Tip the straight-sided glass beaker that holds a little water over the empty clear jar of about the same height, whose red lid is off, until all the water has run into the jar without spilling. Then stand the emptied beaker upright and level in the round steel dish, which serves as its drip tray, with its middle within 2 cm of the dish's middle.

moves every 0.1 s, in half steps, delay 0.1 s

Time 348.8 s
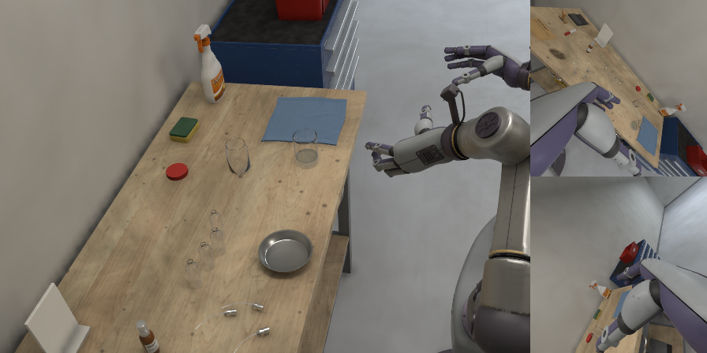C542 R587696544402518510511503599106t516488636i528615637m506616638r482616634 L543682473493532594583450524106t517512636i528385637m505384638r482384634

hold
R496504501
R489510505
R475522509499502498500
R460534513499504496500
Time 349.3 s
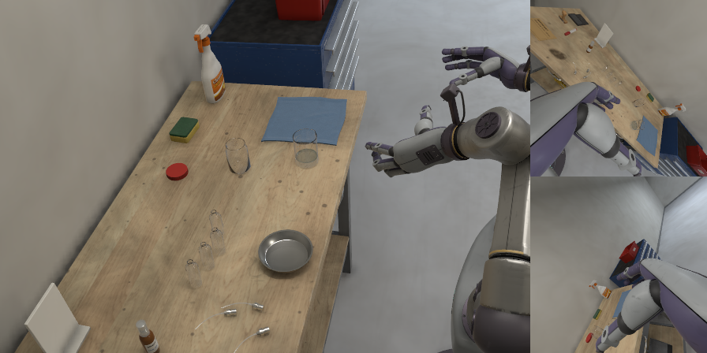C542 R583700545402518511512503599106t516488636i528615637m506616638r482616634 L543682473493532594583450524106t517512636i528385637m505384638r482384634

R445546519500506494500
R432556525500506494500
R422562527500506494500
R421564528498508494500
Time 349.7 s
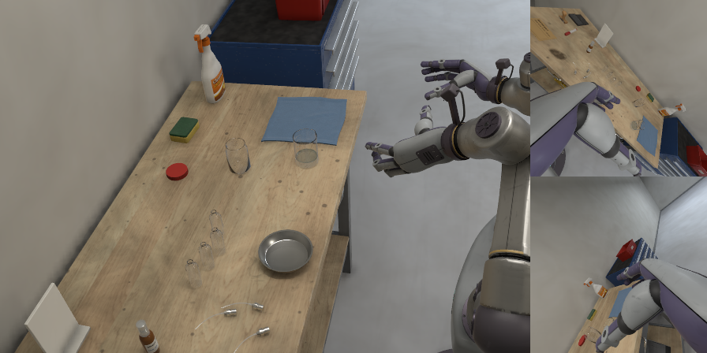C542 R568712551404522516516502599106t516488636i528615637m506616638r482616634 L543682473492532594583450524106t517512636i528385637m505384638r482384634

R421564528498508492500
R421564530500506492500
R421564530500506494500
R419564528500508494500
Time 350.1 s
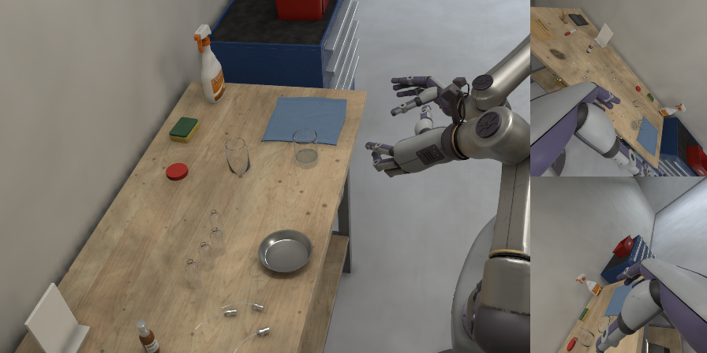C542 R552725556406527519521502598106t516488636i528615637m506616638r482616634 L543682473492532594583450524106t517512636i528385637m506384638r482384634

R419566528500508492500
R419568528498508492500
R421566528498508494500
R420568526500508494500
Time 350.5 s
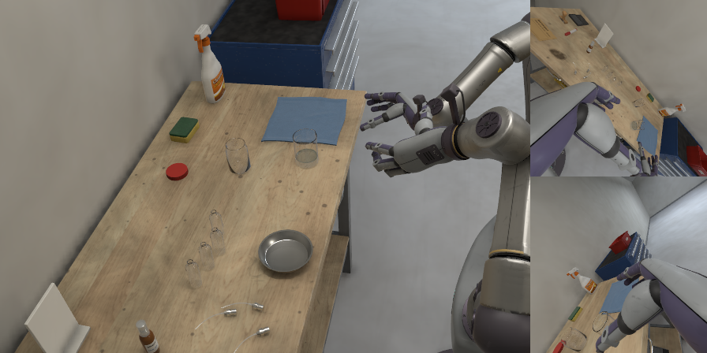C542 R533741563409532525527501596106t516488636i528615637m506616638r482616634 L543682473492532594583450524106t517512636i528385637m505384638r482384634

R426570524500508492500
R432570523500508492500
R441564520500508494500
R455556517499506496500
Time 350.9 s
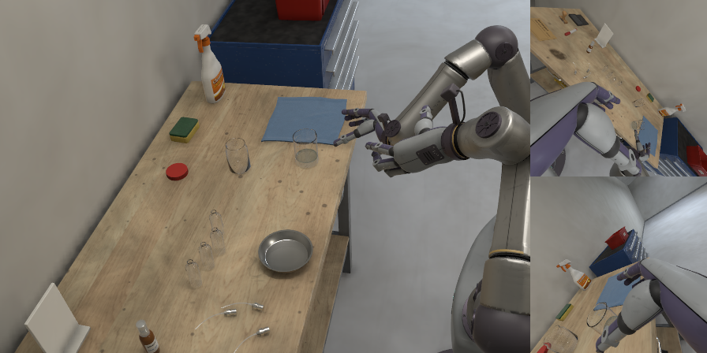C542 R519756568412537530533500595106t516488636i528615637m505616638r482616634 L543682473492532594583450524106t517512636i528385637m506384638r482384634

R472542510
R483528507
R490514503
hold
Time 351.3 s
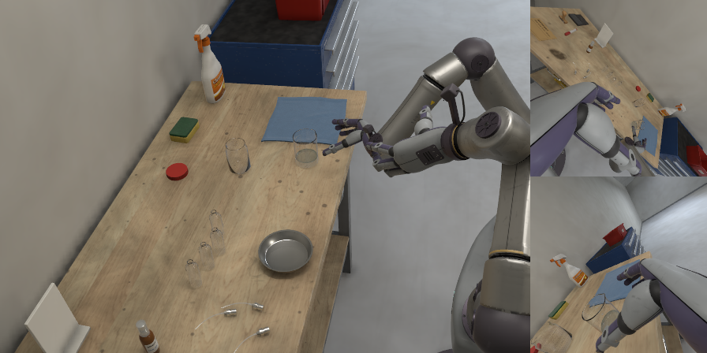C542 R515762569412537531533500594106t516488636i528615637m506616638r482616634 L543682473493532594583450524106t517512636i528385637m505384638r482384634

hold
R500500500m500499500
R493504504t500505501i500495501m500495500r500495500
R483508507
R466514513m500496500
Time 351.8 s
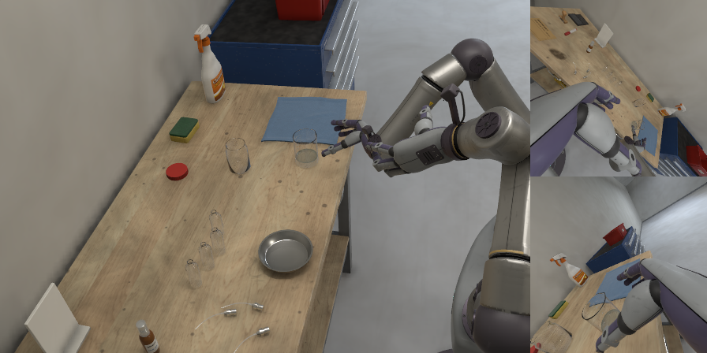C542 R514762570412537531533500594106t517491636i528612638m506613638r483613634 L543682473493532594583450524106t517512636i528385637m505384638r482384634

R453520517502500499500t500506501i500498500m500499500
R449522518t499500500i500500499m500499500
R451522518t500499500
R459518515i500501500
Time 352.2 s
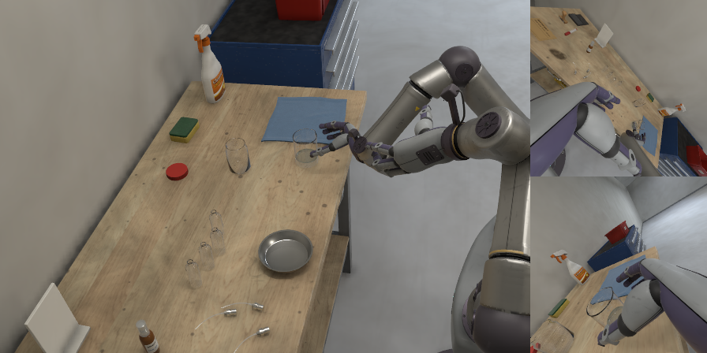C542 R503767574413537531533500594100t516494637i528609638m505610638r483611634 L543682473492532594583450524106t517512636i528385637m506384638r482384634

R468514513
R479510508
R486506504
R494500502500500500500
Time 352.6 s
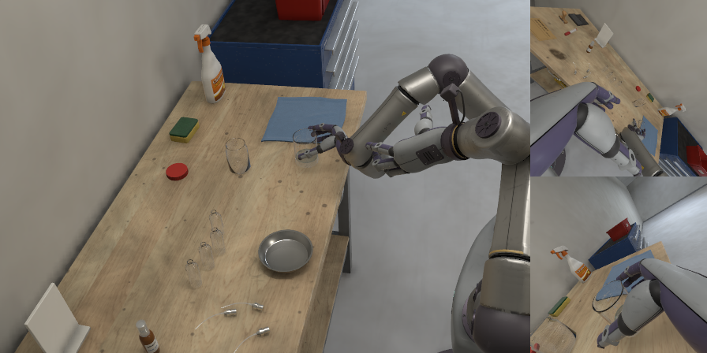C542 R498769576413537531533500594101t516493637i528610638m506610638r483611634 L543682473493532594583450524106t517512636i528385637m506384638r482384634

hold
hold
Rt500505500i500495500m500495500r500495500
hold
Rm500495500r500495500
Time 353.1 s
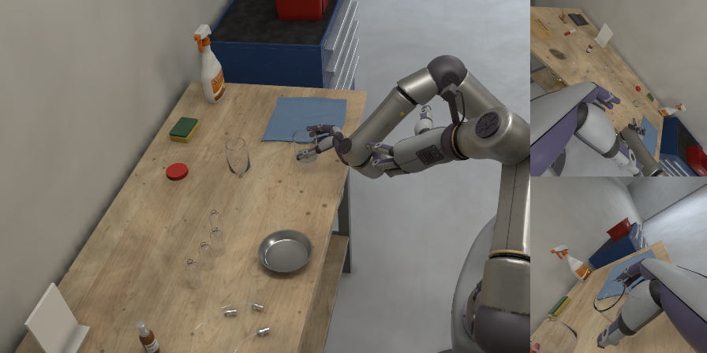C542 R497769576413538531533500594093t517497637i528606638m505607638r483607634 L543682473493532594583450524106t517512636i528385637m505384638r482384634

Rt500504500i500496500m500495500r500495500
Rt500504500i500496500m500495500r500495500
Rt500504500i500496500m500495500r500495500
Rt500504500i500496500m500495500r500495500
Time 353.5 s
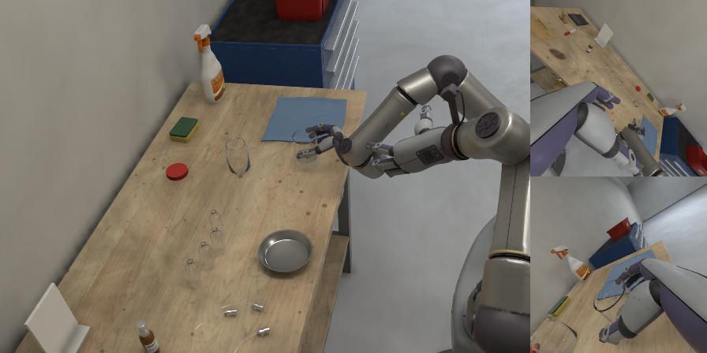C542 R497769576413538531533500594084t517501637i527602638m506601638r484602634 L543682473493532594583450524106t517512636i528385637m505384638r482384634

Rt500504500i500496500m500495500r500495500
Rt500504500i500496500m500495500r500495500
Rt500504500i500496500m500495500r500495500
Rt500504500i500496500m500501500r500495500
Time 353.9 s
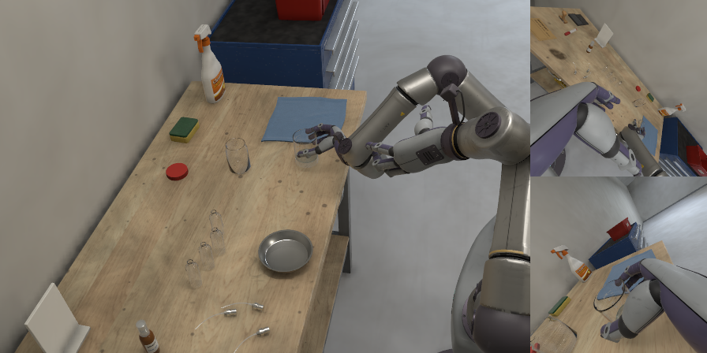C542 R497769576413538531533500594075t517505637i527598638m506596638r484596634 L543682473493532594583450524106t517512636i528385637m506384638r482384634

Rt500504500i500496500m500501500r500495500
Rt500504500i500496500m500502500r500495500
Rt500504500i500501500r500495500
Rt500504500i500501500r500499500
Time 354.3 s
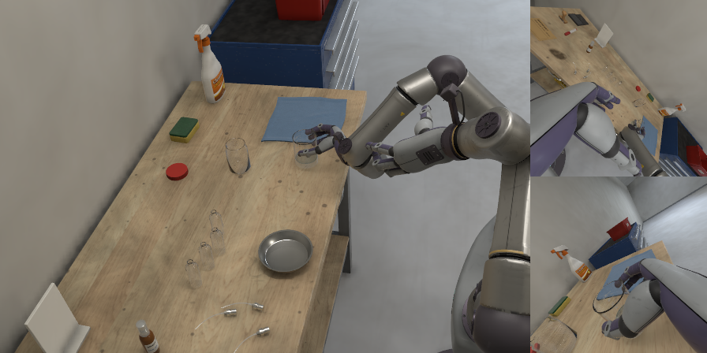C542 R497769576413538531533500594070t517509637i526594638m506597638r485591634 L543682473493532594583450524106t517512636i528385637m505384638r482384634

Rt500506500i500496500m500498500r500499500
Rt501513499i499491499m500495499r500498500
Rt501519498i499488499m500493499
Rt501519498r500497500
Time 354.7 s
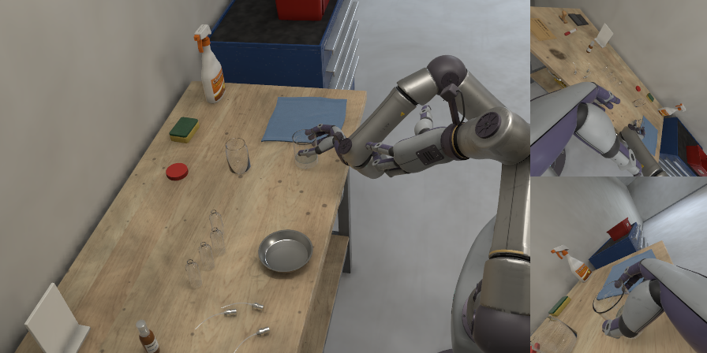C542 R497769576413538531533499594065t517512637i526592638m505594637r485591634 L543682473493532594583450524106t517512636i528385637m505384638r482384634

Rt501521497i499487499m500493499r500496500
hold
hold
R498492501m500494500
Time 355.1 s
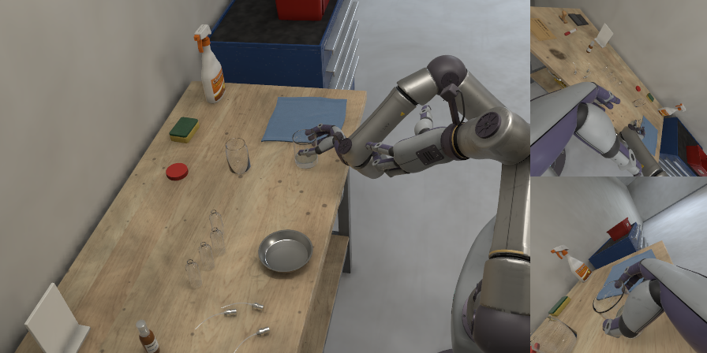C542 R497769576413538531533499594064t517512637i526592638m505593637r485591634 L543682473493532594583450524106t517512636i528385637m506384638r482384634

R497482503
R488466508500498500500
R475454515500496500500
R454450529501488498500
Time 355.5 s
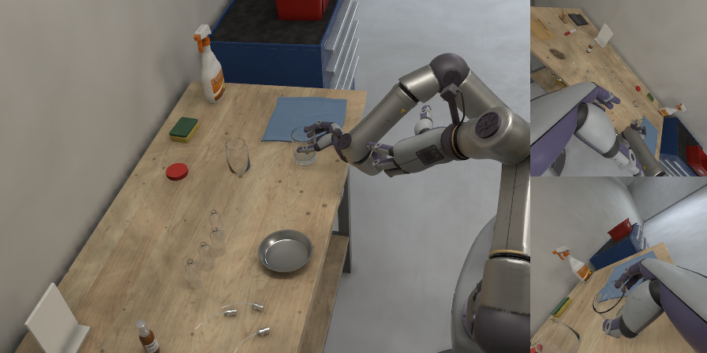C542 R494763577412538530532499595064t517512637i526592638m506593638r485590634 L543682473493532594583450524106t517512636i528385637m505384638r482384634

R436452538505482495500
R434460539509480489500
R438472530516478481500
R443478526521480478500
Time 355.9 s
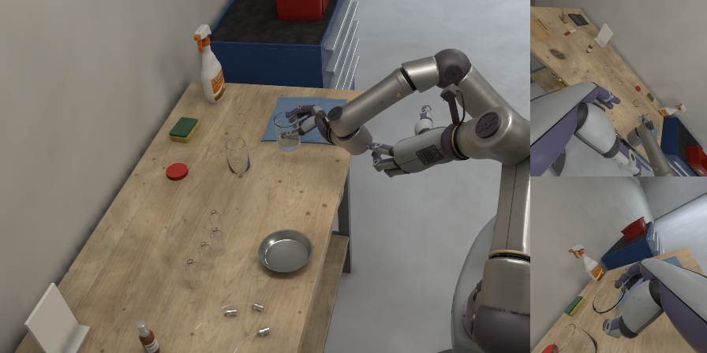C542 R480755584413544520517491598064t517512637i526592638m505593638r485590634 L543682473492532594583450524106t517512636i528385637m506384638r482384634

R449484520523484477500
R452488515522484475500
R456490512523484477500
R458492512525486479500
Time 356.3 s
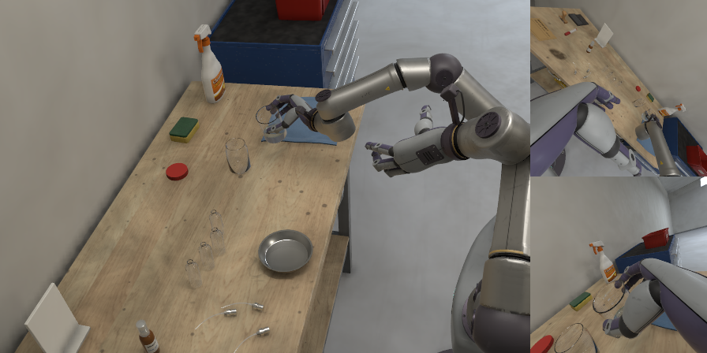C542 R471753587419555518504475597064t517512637i526592638m506593638r485590634 L543682473492532594583450524106t517512636i528385637m506384638r482384634

R459494509527488478500
R460496505525488479500
R461498502524488481500
R466498499521490486500
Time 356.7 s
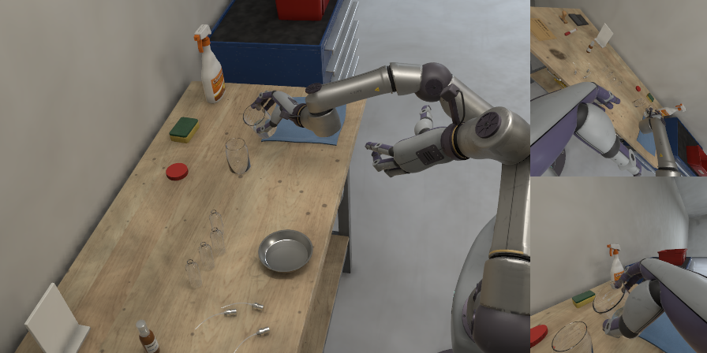C542 R461752589428565523487455589064t517512637i526592638m505593638r485590634 L543682473492532594583450524106t517512636i528385637m506384638r482384634

R472498495516492489500
R479498491511496493500
R485498492507498496500
hold
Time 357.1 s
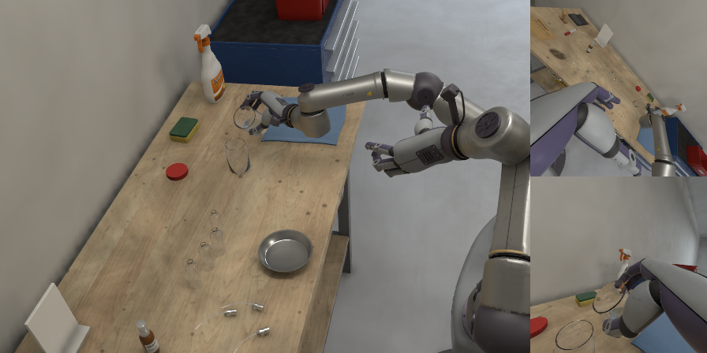C542 R456752588431568526481449584064t517512637i526592638m506593638r485590634 L543682473493532594583450524106t517512636i528385637m506384638r482384634

hold
hold
R500500500
hold
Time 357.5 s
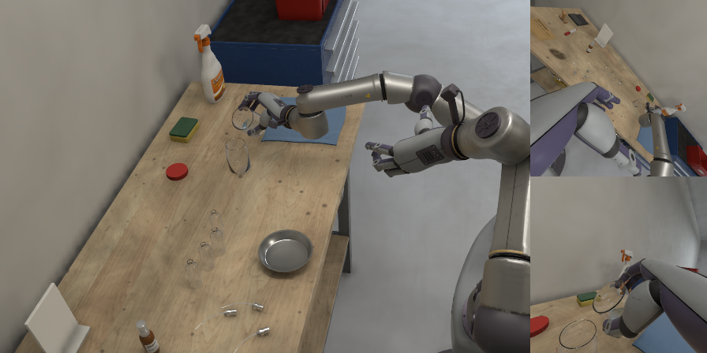C542 R456752588431568526481448583064t517512637i526592638m505593638r485590634 L543682473493532594583450524106t517512636i528385637m505384638r482384634

hold
R499498498503500497500
R496496495509500494500
R494494491517502487500
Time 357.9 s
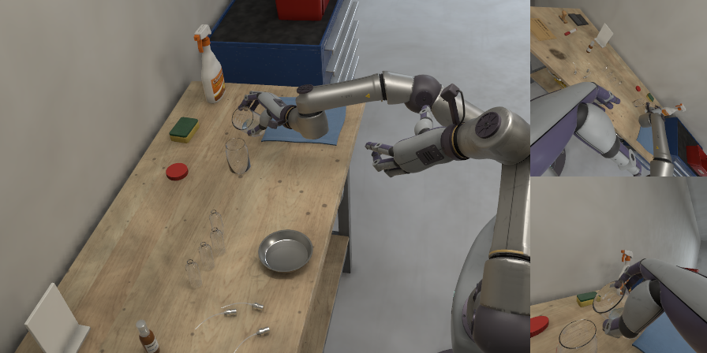C542 R455752587433568528479446582064t517512637i526592638m505593638r485590634 L543682473493532594583450524106t517512636i528385637m505384638r482384634

R489494491522504482500
R487492489524504481500
R486492487526502481500
R491494488524500481500
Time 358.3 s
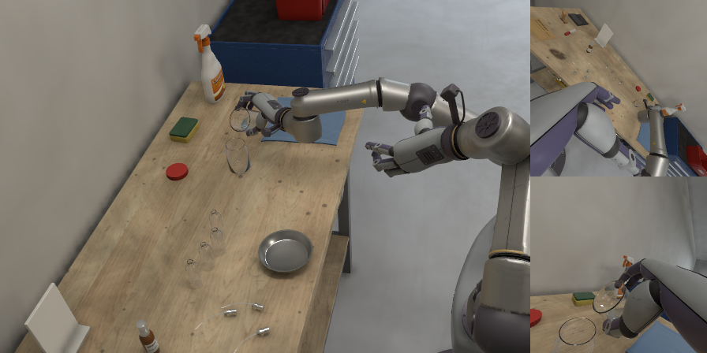C542 R453751586442571540474437573064t517512637i526592638m506593638r485590634 L543682473493532594583450524106t517512636i528385637m506384638r482384634

R493496489519500485500
R494496491516500489500
R495496495514500492500
R497498497514500492500
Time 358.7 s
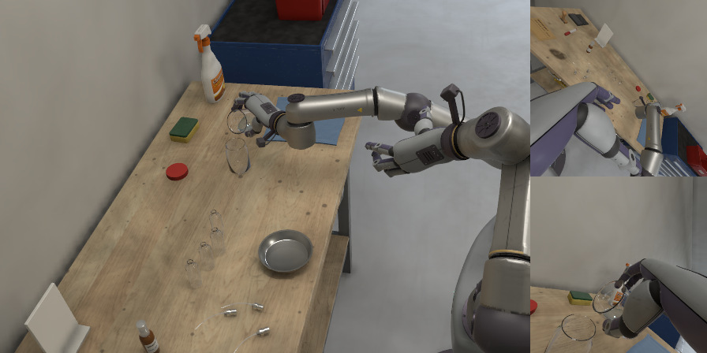C542 R452750584450570550467431564064t517512637i526592638m505593638r485590634 L543682473493532594583450524106t517512636i528385637m506384638r482384634

R497500497512500491500t499521498r500496499
R497500497512502491500
R499500496512502492500
R498500494511500493500
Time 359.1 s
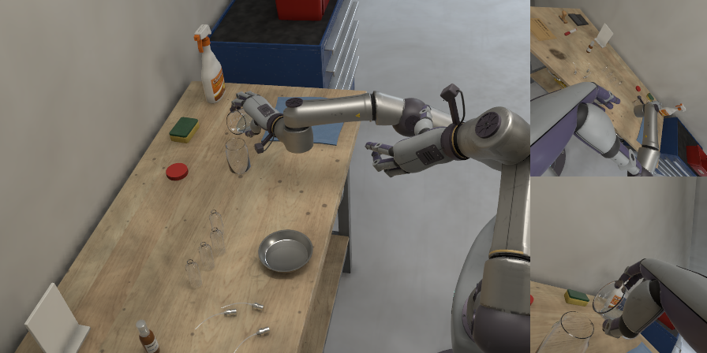C542 R452750584455569557462427557064t517511637i526591638m506592638r485589634 L543682473493532594583450524106t517512636i528385637m505384638r482384634

R497498497511500493500
R497498497512500491500
R499498498512500491500
R499498498512500492500
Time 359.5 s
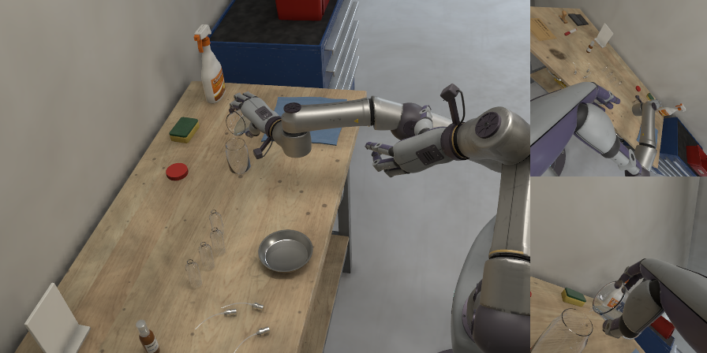C542 R452750583459566563457425550064t516511637i526591638m506592638r485589634 L543682473493532594583450524106t517512636i528385637m506384638r482384634

R497496497512500492500
R497496497512500491500
R499496498510500491500
R497498497511500493500
